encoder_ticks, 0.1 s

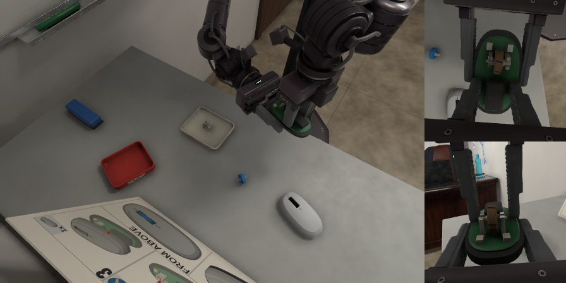R joints 9 2 -34 53 -51 26 -20, 383 158 129, 20 98 0, 98 -20 0, 57. L joints -11 -4 -1 110 -27 -100 -75, 386 170 155, 0 0 -100, -98 20 0, 34. Torso joints 872. Camera 749 275 595, -38 -37 -85, -68 73 -1
2145,2073,1664,2646,1462,2342,1822,57,1922,1998,2036,3303,1740,908,1196,34,872

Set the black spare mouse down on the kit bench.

2146,2073,1663,2645,1462,2344,1821,47,1923,1997,2037,3303,1740,907,1195,0,872
